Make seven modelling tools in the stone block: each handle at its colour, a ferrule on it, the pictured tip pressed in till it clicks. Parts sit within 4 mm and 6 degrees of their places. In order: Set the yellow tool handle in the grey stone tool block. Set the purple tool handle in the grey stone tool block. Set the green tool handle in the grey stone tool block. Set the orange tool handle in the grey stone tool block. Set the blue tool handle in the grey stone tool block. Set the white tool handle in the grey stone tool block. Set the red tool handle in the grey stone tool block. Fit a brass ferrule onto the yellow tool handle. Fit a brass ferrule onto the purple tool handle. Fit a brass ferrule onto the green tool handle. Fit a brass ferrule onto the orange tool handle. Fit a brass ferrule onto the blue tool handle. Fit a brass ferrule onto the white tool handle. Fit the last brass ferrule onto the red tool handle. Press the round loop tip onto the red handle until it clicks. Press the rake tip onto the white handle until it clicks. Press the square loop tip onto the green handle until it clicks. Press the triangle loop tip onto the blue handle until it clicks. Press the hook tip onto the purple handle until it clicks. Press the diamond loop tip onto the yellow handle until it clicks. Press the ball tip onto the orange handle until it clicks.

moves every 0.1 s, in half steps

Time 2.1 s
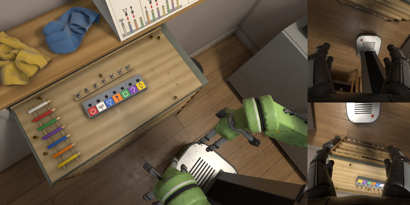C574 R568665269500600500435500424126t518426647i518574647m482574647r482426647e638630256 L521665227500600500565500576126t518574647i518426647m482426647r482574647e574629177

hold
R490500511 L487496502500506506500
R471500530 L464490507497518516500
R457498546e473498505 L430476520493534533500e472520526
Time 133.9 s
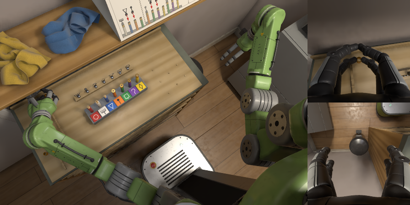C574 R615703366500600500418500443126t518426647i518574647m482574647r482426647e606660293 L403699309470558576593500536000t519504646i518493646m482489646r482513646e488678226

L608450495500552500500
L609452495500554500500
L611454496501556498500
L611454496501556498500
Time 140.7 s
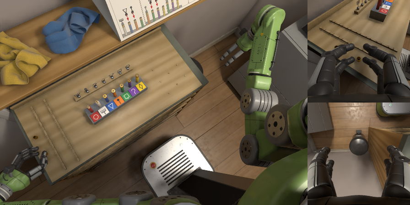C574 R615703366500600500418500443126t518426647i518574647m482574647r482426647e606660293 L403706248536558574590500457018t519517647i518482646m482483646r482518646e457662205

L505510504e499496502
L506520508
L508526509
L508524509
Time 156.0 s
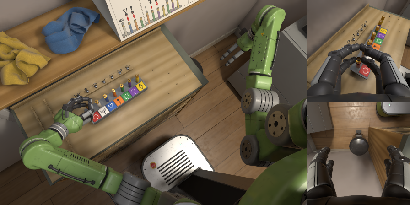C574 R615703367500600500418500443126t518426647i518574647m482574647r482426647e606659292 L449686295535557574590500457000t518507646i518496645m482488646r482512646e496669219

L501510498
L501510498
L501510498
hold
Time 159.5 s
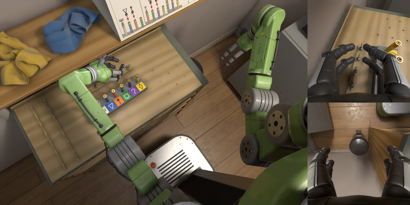C574 R615703367500600500418500443126t518426647i518574647m482574647r482426647e606659292 L477697342552567553572499430017t518517646i518484646m482483646r482517646e491665248

L541532523495506509500
L525526513
L516520510499500502500
L507512504
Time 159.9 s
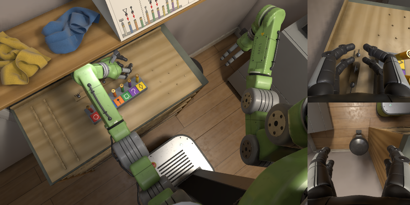C574 R615703367500600500418500443126t518426647i518574647m482574647r482426647e606659292 L483703346551571549570500428017t518517646i518484646m482483646r482517646e494666250

hold
hold
hold
L506508502e501490503
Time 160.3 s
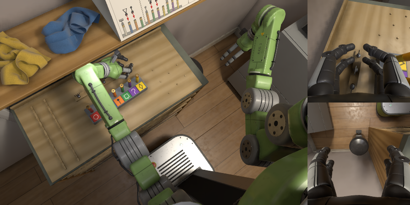C574 R615703367500600500418500443126t518426647i518574647m482574647r482426647e606659292 L483704346551571549570500428017t518517646i518484646m482483646r482517646e494666251

L512518508
L515522512
L511522510
L506510506
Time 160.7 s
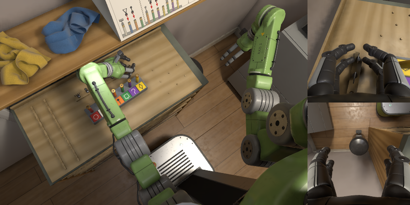C574 R615703367500600500418500443126t518426647i518574647m482574647r482426647e606659292 L486708349551571549570500428017t518517646i518484646m482483646r482517646e495666252

hold
hold
hold
hold
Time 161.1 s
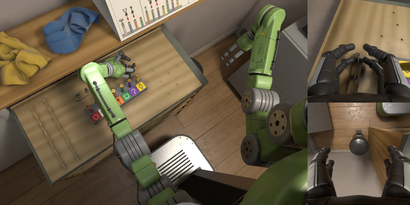C574 R615703367500600500418500443126t518426647i518574647m482574647r482426647e606659292 L486709349551571549570500428017t518517646i518484646m482483646r482517646e495666252

Lt500498500i500502500m500502500r500498500
Lt500495500i500504500m500504500r500496500
Lm500504500
Lt500495500i500504500m500504500r500496500
Lt500495500i500504500m500504500r500501500
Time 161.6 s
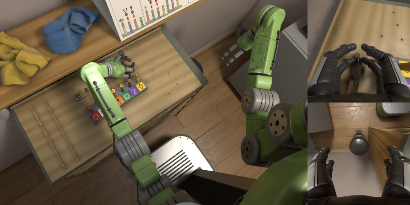C574 R615703367500600500418500443126t518426647i518574647m482574647r482426647e606659292 L486709349551571549570500428008t518512646i518487646m482486646r482514647e495666252

Lt500495500i500504500m500505500r500501500
Lt500495500i500504500m500499500
Lt500496500i500504500m500499499
Lt500497500i500504500
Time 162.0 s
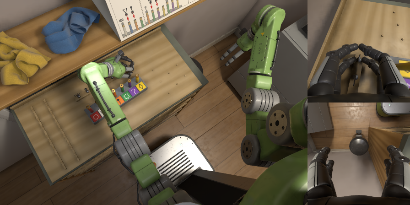C574 R615703367500600500418500443126t518426647i518574647m482574647r482426647e606659292 L486709349551571549570500428000t518506647i518492647m482487647r482515647e495666252

Lt500499499i500501499m500502499r500498499
Lt500496498i500506497m500508498r500493498
Lt500492496i500511495m500513496r500488496
Lt500491496i500513494m500515494r500487495
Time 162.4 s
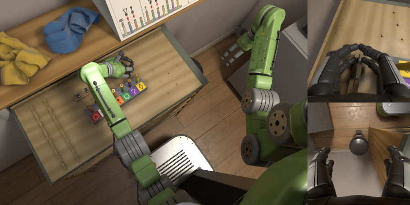C574 R615703367500600500418500443126t518426647i518574647m482574647r482426647e606659292 L486709349550571549570500428000t518505646i518493646m482487647r482514646e495666252

Lm500515494r500486495
hold
L501498498
L501488498
L499476497
L494462492503498497500r500488495
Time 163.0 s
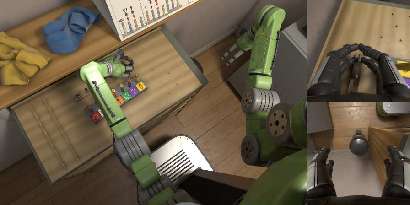C574 R615703367500600500418500443126t518426647i518574647m482574647r482426647e606659292 L486707349550571549570500428000t518504646i518493646m482489646r482513646e495665252

L484450484506494496500
L463438466513486492500
L444430449519480488500
L431436430520476486500
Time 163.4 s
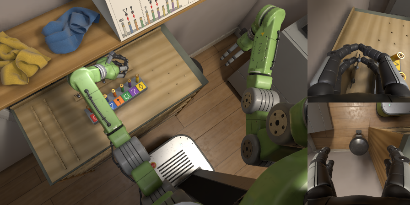C574 R615703367500600500418499443126t518426647i518574647m482574647r482426647e606659292 L479694343549564560576502435000t518504646i518493646m482489646r482513646e494665244

L429446418517476487500
Re499498502 L433458407509478492500e502514439
L439462401501482498500
L445466396490486503500
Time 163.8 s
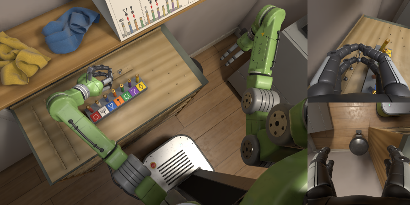C574 R615703367500600500418500443126t518426647i518574647m482574647r482426647e606658292 L464684325541556572586502449000t518504646i518493646m482489646r482513646e495668231

L447470395484488505500
L450476398480492508500
Re499498502 L456486407478494507500e489484482
L466500431484496505500e489494488
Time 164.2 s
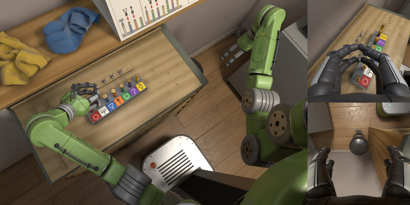C574 R615703367500600500418500443126t518426647i518574647m482574647r482426647e606658292 L454679304533567567590501456000t518504646i518493646m482489646r482513646e495664224

L479510457488498504500e494498492
L490510480e497498497
Le498500499
L501500498
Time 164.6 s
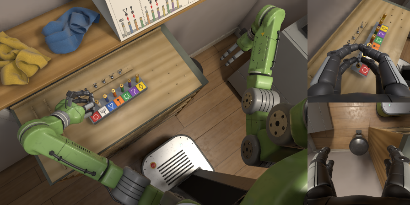C574 R615703367500600500418500443126t518426647i518574647m482574647r482426647e606658292 L451681299531571564590500457000t518504646i518493646m482489646r482513646e495664223

hold
hold
L494504485
L489508477
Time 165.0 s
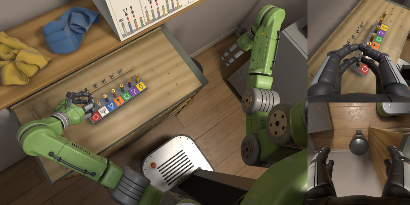C574 R615703367500600500418500443126t518426647i518574647m482574647r482426647e606658292 L450682297531571564590500456000t518504646i518493646m482489646r482513646e495664223

L492506480
hold
hold
hold
L502500501
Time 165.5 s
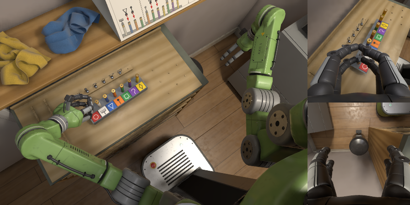C574 R615703367500600500418500443126t518426647i518574647m482574647r482426647e606658292 L449682296531571564590500456000t518504646i518493646m482489646r482513646e495664222

L502502501
L501504498
L501506498
L501508498
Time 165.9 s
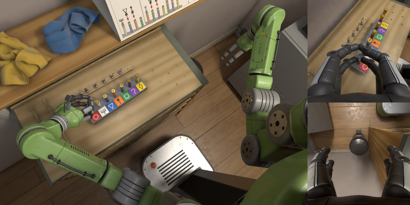C574 R615703367500600500418500443126t518426647i518574647m482574647r482426647e606658292 L449684296531571564590500456000t518504646i518493646m482489646r482513646e495664222

L501506498
L501504498
hold
hold
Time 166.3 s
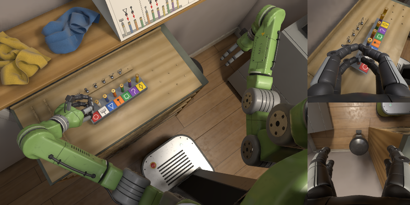C574 R615703367500600500418500443126t518426647i518574647m482574647r482426647e606658292 L449684296531571564590500456000t518504646i518493646m482489646r482513646e495665222

L501508498t500488494i500518491m500519491r500482492
L501512498t500487493i500519490m500521490r500481491
L501514498t500487493i500520490r500480491
L501516498
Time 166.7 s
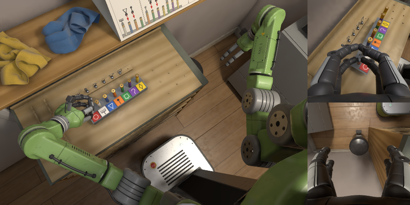C574 R615703366500600500418500443126t518426647i518574647m482574647r482426647e606658292 L449685296530571564590501456000t518504646i518494646m482489646r482512646e495665222

L501516498t500487493
hold
L501512498
L501508498
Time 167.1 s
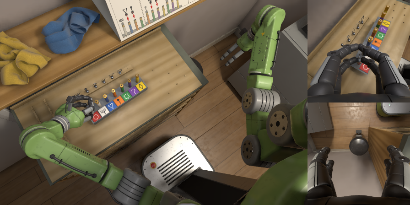C574 R615703367500600500418500443126t518426647i518574647m482574647r482426647e606658292 L449686296530571564590501456000t518504646i518494646m482489646r482512646e495666222

L501502496
L501498498
hold
hold
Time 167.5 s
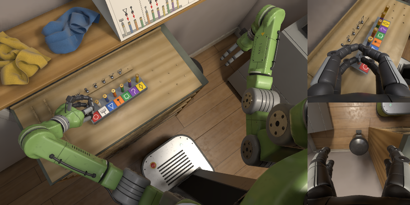C574 R615703367500600500418500443126t518426647i518574647m482574647r482426647e606658292 L449686296531571564590500456000t518504646i518494646m482489646r482512646e495665222

hold
Li500519490r500481491
Lt500493496i500513494m500514494r500486494
Lt500504499i500500498m500503498r500496498
Lt500512501i500491501m500495501r500503501
Lt500511501i500489501m500494501r500504501
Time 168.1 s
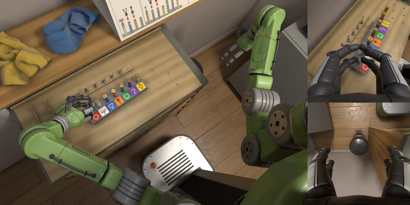C574 R615703367500600500418500443126t518426647i518574647m482574647r482426647e606658292 L449686296531571564590500456001t518509646i518492645m482487646r482513646e495665222

Lm500494501r500504501
Lm500497500
Lm500499500r500501500
L501496496
